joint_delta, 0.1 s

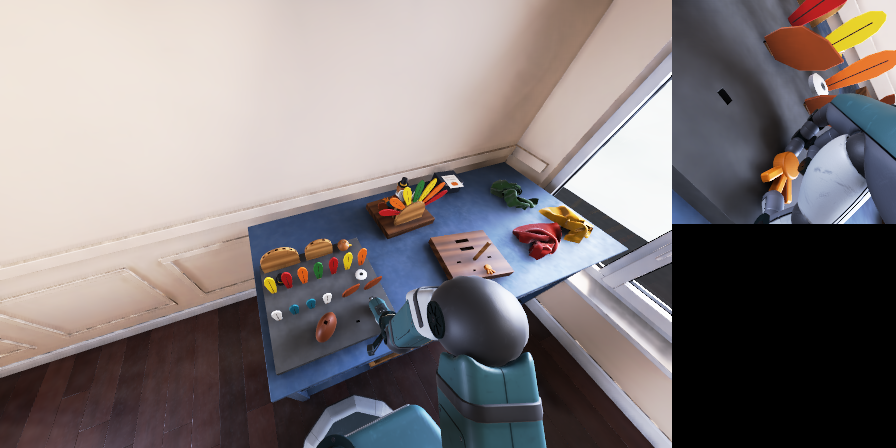R joints -72 50 126 -36 -23, 205 442 25, 25 0 -97, 0 100 0, 23, tips 16 18 107, 17 70 107, 6 43 72. Torso joints 667. Base. Head 70 50. Camera -34 245 855, 22 60 -77, 94 -34 0

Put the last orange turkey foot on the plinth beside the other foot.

R500501500501499485t501507499i501492498m500500497 B500500500
